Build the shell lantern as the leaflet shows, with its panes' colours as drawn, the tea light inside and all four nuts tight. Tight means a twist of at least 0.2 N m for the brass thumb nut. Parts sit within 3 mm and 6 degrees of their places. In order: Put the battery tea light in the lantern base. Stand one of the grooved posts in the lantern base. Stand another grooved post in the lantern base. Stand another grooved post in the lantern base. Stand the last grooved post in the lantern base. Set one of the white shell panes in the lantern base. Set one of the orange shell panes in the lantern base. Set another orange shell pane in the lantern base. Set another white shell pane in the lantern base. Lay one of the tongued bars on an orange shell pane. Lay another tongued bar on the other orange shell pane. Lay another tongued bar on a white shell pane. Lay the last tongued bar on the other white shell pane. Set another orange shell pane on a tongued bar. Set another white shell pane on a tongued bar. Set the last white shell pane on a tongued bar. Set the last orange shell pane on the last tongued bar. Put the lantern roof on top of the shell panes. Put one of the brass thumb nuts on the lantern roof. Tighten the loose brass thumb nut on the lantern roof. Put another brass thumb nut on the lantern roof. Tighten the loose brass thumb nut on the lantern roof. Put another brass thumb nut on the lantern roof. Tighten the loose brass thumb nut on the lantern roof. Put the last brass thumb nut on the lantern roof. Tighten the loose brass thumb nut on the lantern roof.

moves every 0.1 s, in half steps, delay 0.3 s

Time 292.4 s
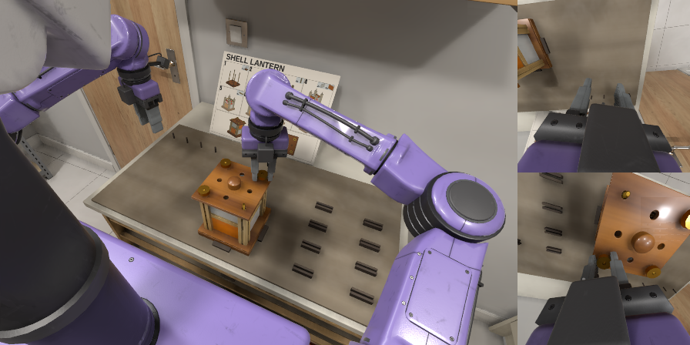C546 R507616358500600500400500507026e569572302 L433607395500600500423500564044e369582349

R500498500500632500500
R500498500500630500500e479448481
R501498499500630500500
R501498499500630500500e472450480
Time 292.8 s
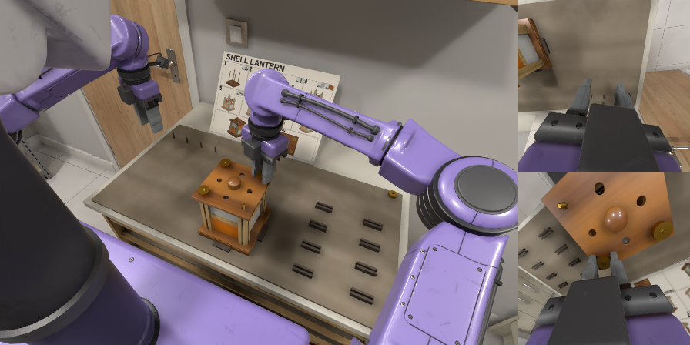C546 R507616358500600500439500579026e567562299 L433607395500600500423500564044e369582349

R500498497500632500500
R500498497500630500500e464452478
R500498497500630500500
R500498497500630500500e457454479
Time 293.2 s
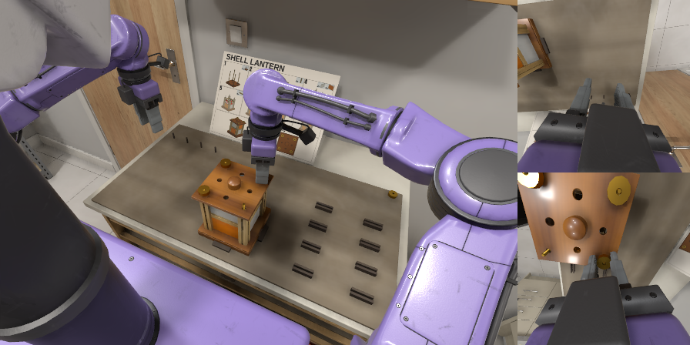C546 R507616358500600500517500598026e563552295 L433607395500600500423500564044e369582349

R500498497500632500500
R500498497500630500500
R500498497500630500500e447464478
R500498497500630500500
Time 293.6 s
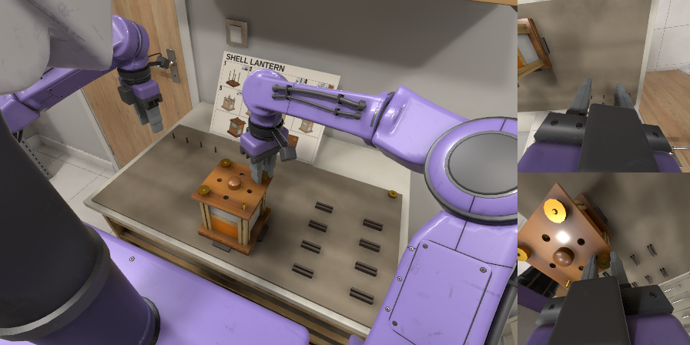C546 R507616358500600500585500553026e555543291 L433607395500600500423500564044e369582349

R500498497500630500500
R500498497500630500500e437472480
R499498499500630500500
R499498499500632500500
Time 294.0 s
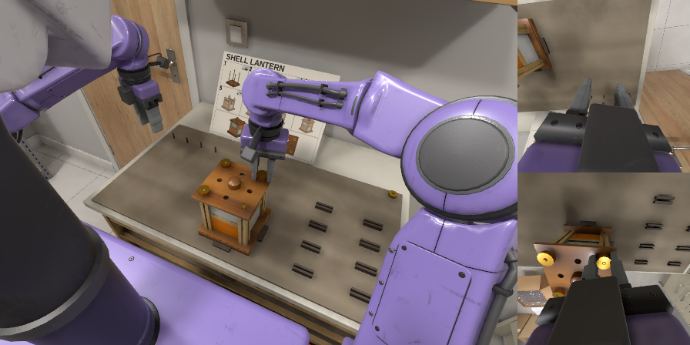C546 R507616358500600500596501472026e546536287 L433607395500600500423500564044e369582349

R499498499500632500500e446488486
R499498499500624500500e463494490
R499498499500584500500
hold
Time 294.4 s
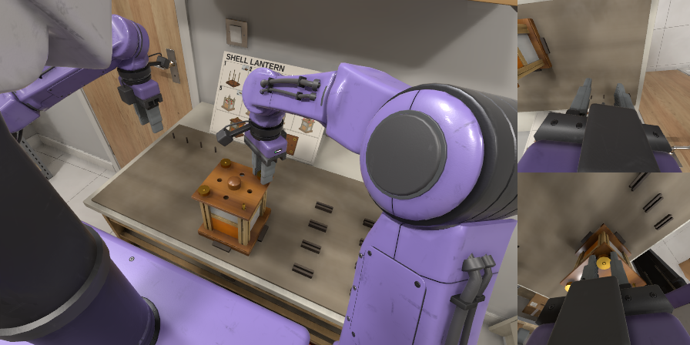C546 R507616358500600500544500410026e533531283 L433607395500600500423500564044e369582349

hold
hold
R500498500500500500500
R499498499500500500514
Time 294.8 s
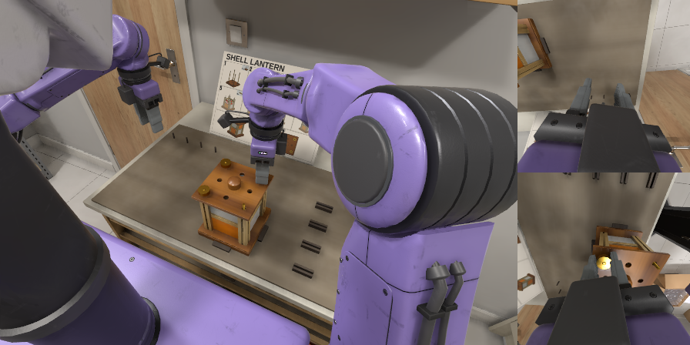C546 R507616358500600500487500401026e528530282 L433607395500600500423500564044e369582349

R499498499500500500511
hold
hold
R501500501500492500500
R501500501500454500500
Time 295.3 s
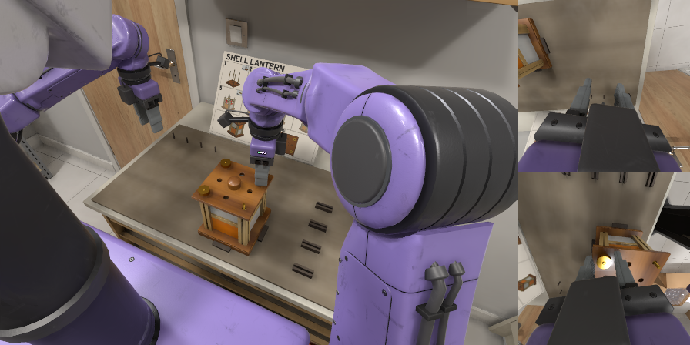C546 R507615358500600501487501401037e528530282 L433607395500600500423500564044e369582349

R500500500500410500500
R501502499500380500500e565514518
R503502500500370500500
R503500500500370500500
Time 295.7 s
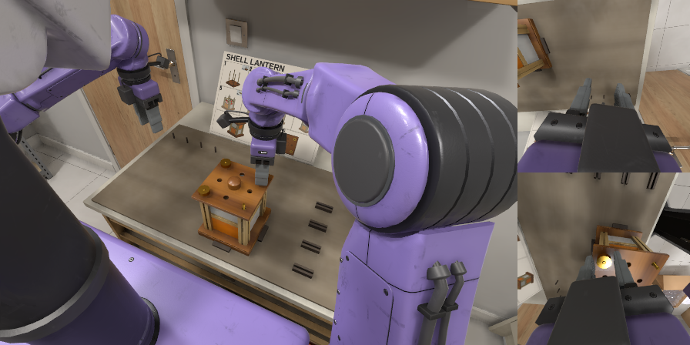C546 R507615358500600501496501400037e529531282 L433607395500600500423500564044e369582349

R500500500500370500500e565530521
R499500499500370500500
R500500500500370500500
R501500499500370500500e555540523
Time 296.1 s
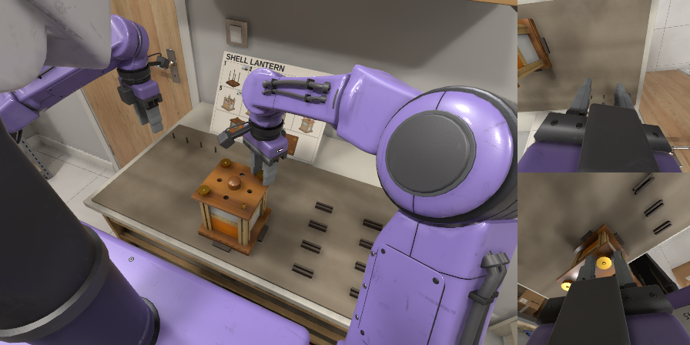C546 R507616358500600500568501427037e541534285 L433607395500600500423500564044e369582349

R500498500500370500500
R500500500500370500500
R500500500500370500500e544548523
R500500500500368500500
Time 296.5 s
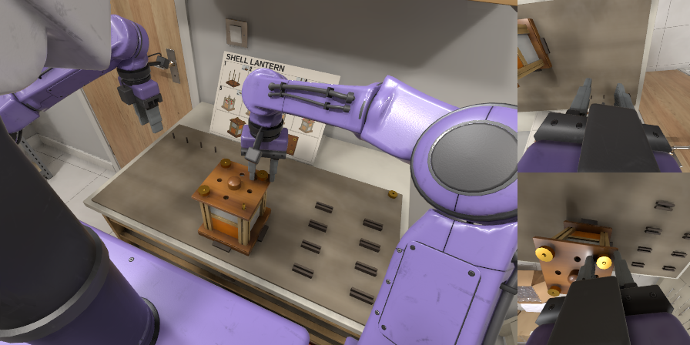C546 R507616357500600500600500502037e552540289 L433607395500600500423500564044e369582349

R501500499500368500500e538552524
R500500500500370500500
R500502500500370500500e529554521
R500500500500370500500
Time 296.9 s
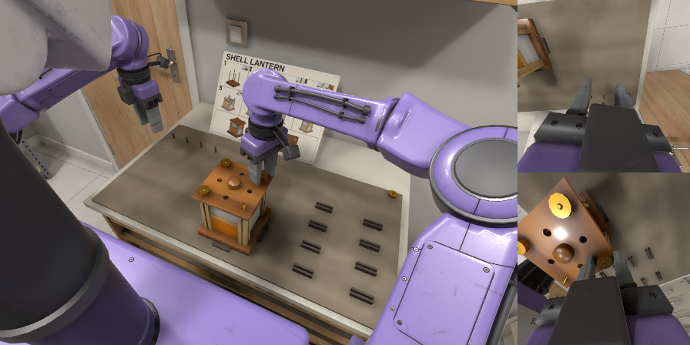C546 R507615357499600500566501576037e560549293 L433607395500600500423500564044e369583349

R500500500500370500500e524558522
R500500500500370500500
R500502500500370500500
R500500500501370499500e512554516
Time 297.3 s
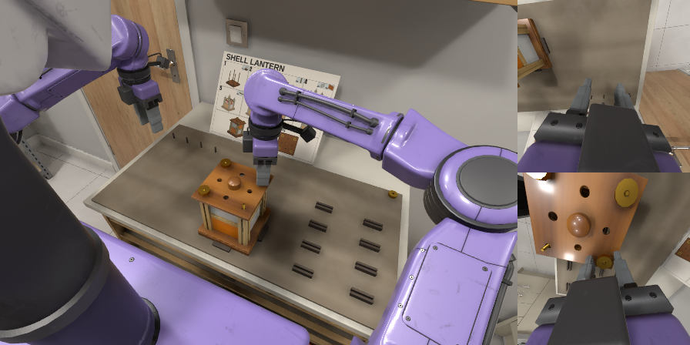C546 R507616358500600499488501599037e565558297 L433607395500600500423500564044e369583349

R499500499501370501500
R500500500500370500500e509562517
R501500499500370500500
R500500500500368500500
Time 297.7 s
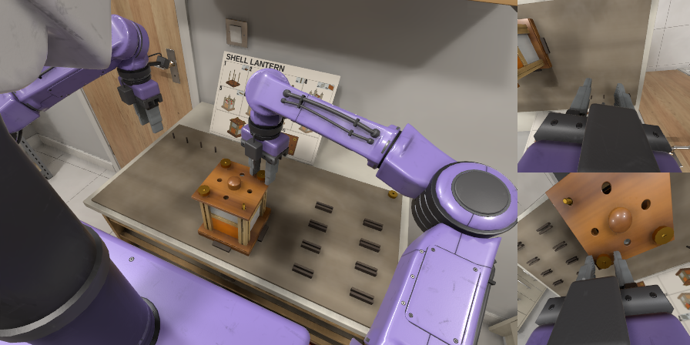C546 R507615358500600499418501557037e568568301 L433607395500600500423500564044e369582349

R500500500500368500500e496556516
R500500500500370500500
R500502500500370500500
R500502500500370500500
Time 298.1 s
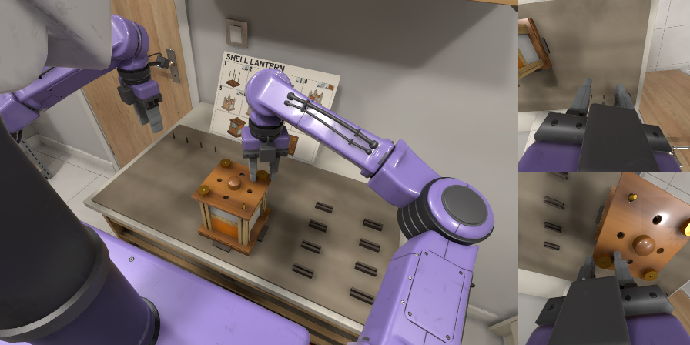C546 R507615358500600500403500478037e569578304 L433607395500600500423500564044e369582349

R500500500500378500500
R499500499500416500500
R499500499500460500500
hold
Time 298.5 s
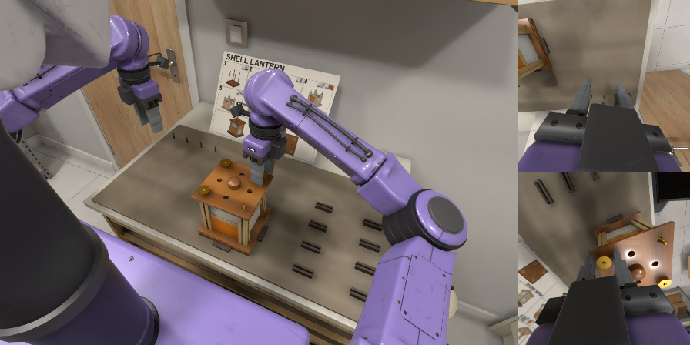C546 R507615358500600500452500413037e568588306 L433607395500600500423500564044e369582349

R500500500500500500463
hold
hold
hold
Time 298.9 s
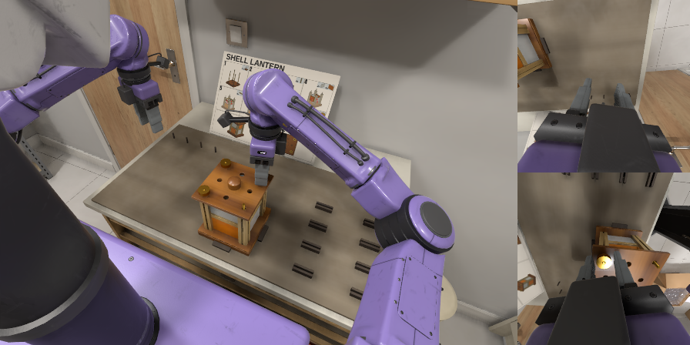C546 R507615358500600500487500401037e567591307 L433607395500600500423500564044e369582349

hold
hold
R500498500500508500500
R500498500500546500500
R500498500500590500500
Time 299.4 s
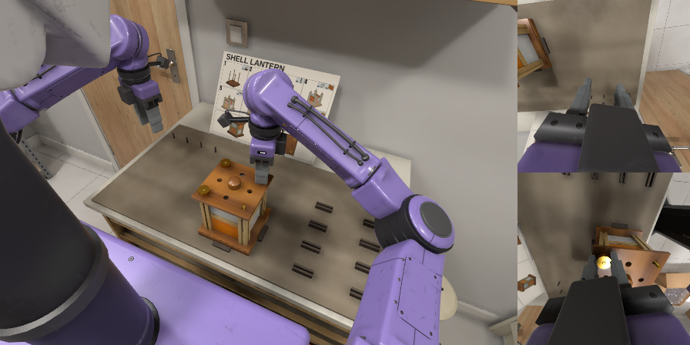C546 R507616358500600500487500401026e567591307 L433607395500600500423500564044e369582349

R500498500500620500500
R500498500500630500500e508440485
R500498500499630499500
R499498499499630499500e504446484
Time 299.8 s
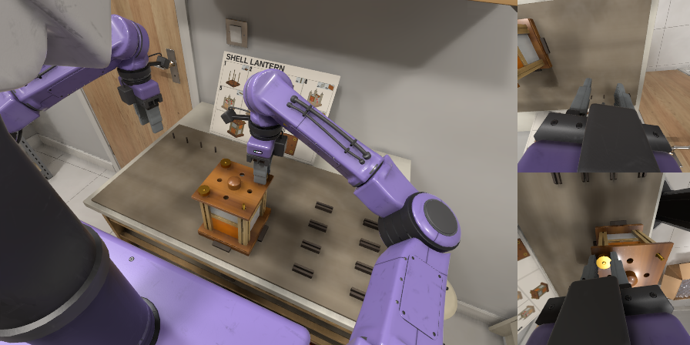C546 R507616358500600500462500408026e568588307 L433607395500600500423500564044e369582349

R499498499500630500500
R499498499500632500500
R499498499500632500500e492440482
R499498499500630500500
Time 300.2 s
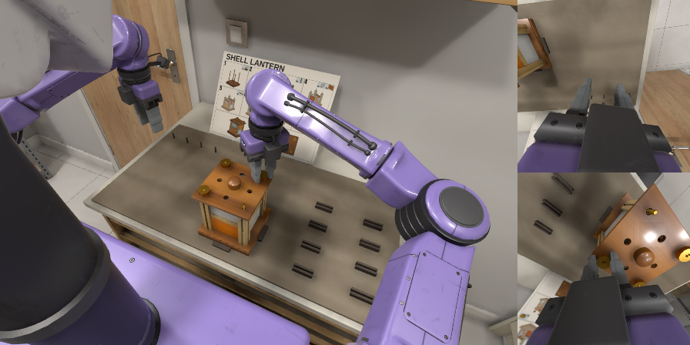C546 R507616358500600500406500466026e569577304 L433607395500600500423500564044e369583349

R499498499500630500500e489448482
R500498497500630500500
R500498500500632500500e482448481
R500496500500630500500
